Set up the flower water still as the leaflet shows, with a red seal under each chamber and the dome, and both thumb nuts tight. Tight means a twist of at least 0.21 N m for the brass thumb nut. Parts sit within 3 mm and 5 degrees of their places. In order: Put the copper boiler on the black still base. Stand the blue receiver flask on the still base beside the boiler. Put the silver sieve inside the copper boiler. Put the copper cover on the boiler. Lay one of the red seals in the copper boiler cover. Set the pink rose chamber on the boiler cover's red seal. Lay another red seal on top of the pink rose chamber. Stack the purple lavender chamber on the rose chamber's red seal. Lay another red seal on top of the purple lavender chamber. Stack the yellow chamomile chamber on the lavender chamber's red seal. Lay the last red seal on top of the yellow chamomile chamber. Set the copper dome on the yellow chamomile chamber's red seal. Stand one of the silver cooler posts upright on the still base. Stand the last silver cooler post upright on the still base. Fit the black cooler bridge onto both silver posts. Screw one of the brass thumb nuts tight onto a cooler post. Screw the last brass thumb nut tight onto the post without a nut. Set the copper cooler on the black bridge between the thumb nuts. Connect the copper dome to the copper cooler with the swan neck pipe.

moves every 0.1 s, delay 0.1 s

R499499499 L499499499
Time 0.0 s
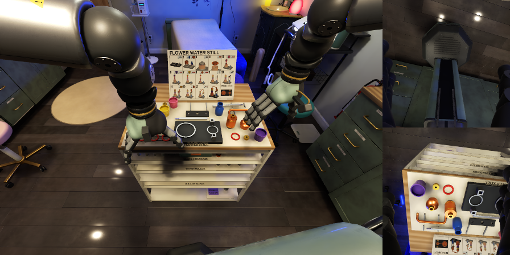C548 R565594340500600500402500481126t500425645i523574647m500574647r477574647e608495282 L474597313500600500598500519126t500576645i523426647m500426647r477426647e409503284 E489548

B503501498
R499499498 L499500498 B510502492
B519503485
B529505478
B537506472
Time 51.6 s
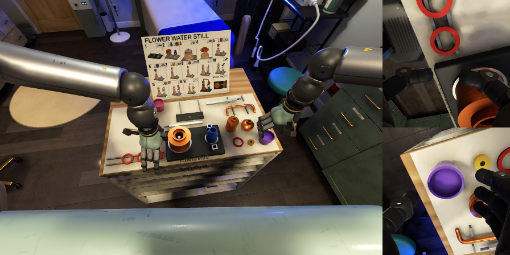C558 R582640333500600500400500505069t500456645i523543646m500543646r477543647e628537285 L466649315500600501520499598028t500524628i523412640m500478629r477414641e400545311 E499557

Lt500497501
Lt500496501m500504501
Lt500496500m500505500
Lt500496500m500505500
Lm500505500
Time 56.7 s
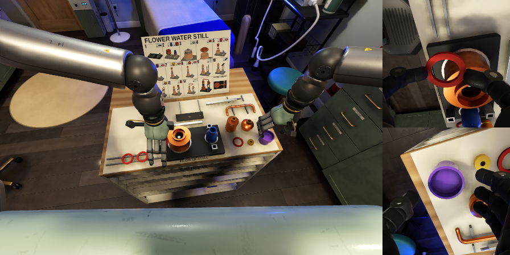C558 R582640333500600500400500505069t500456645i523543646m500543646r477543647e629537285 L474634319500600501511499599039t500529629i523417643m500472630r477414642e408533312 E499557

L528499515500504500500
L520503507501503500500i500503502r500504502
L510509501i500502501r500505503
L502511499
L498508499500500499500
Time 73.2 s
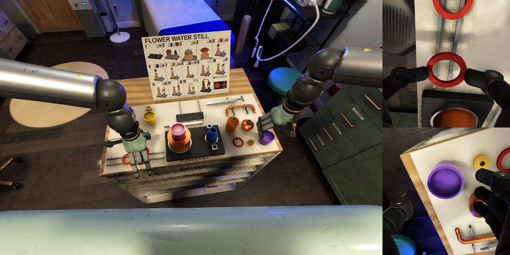C558 R583641333500600500400500505069t500456645i523543646m500543646r477543647e629537285 L454647314501600500482500598039t500529629i523407637m500473631r477409638e390540303 E499557

L537455506500509501500t500495498i500504503m500507497r500503502e531468511
L539459511500509500500i500505503m500507498r500504502
L541467515499509500500
L540478518499508500500i500501500
L536489519500506500500i500502501r500503502
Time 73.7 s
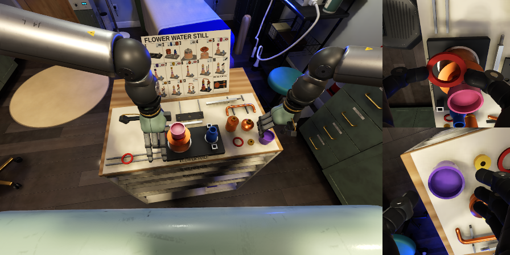C558 R582640333500600500400500505069t500456645i523543646m500543646r477543647e629537285 L474624319500600500498500600039t500529629i523414642m500473631r477415642e407523309 E499557

L528498516500504499500i500503501r500504502
L518504511
L508508505i500504502r500501500
L501509501501500500500i500504502r500501500
L498506499i500504502r500502501
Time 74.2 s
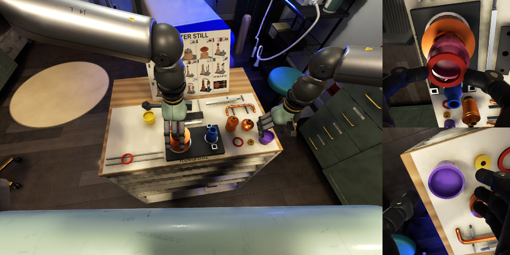C558 R582640333500600500400500505069t500456645i523543646m500543646r477543647e629537285 L487623327500600499505501600039t500529629i523418643m500473631r477420644e420524313 E499557

hold
hold
hold
L499500500
L499502502
L499503502
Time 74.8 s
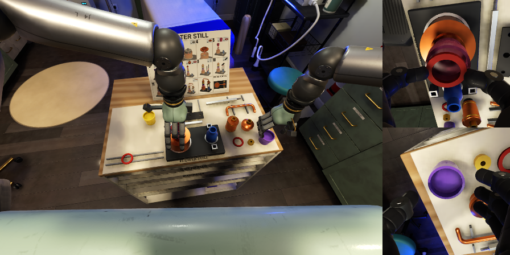C558 R582640333500600500400500505069t500456645i523543646m500543646r477543647e629537285 L487625327500600500505500600039t500529629i523421645m500473631r477422645e421525314 E499557

L499503500
L499503499
L499504498
L499503498
L499499499
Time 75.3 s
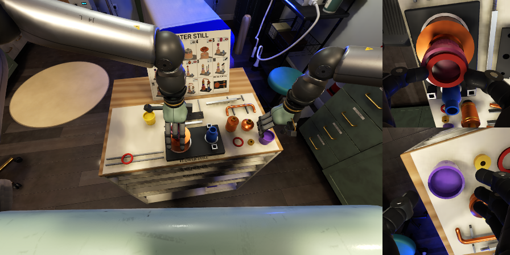C558 R582640333500600500400500505069t500456645i523543646m500543646r477543647e629537285 L488627328500600500505500600039t500529629i523421645m500473631r477422645e421526314 E499557

hold
hold
L499500498
hold
hold
R499507500 Lt500496499i500501500
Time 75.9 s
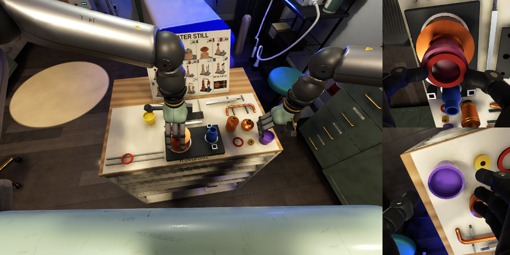C558 R582640333500600500400500505069t500456645i523543646m500543646r477543647e629537285 L488627328500600500505500600039t500529629i523421645m500473631r477422645e421526314 E499557

R500515500t500502500i500498500m500498500r500498500 Lt500498500m500503499
R500519500t500506500i500494500m500495500r500495500 Lt500501500i500499500m500499500
R499518500t500509500i500491500m500491500r500491500 L499498499i500499500
R499515499t500511500i500489500m500489500r500489500e500513503 L498494499
R500511499t500503500i500499500m500499500r500499500e500513502 L497489499t500502500i500496498m500498500r500496498
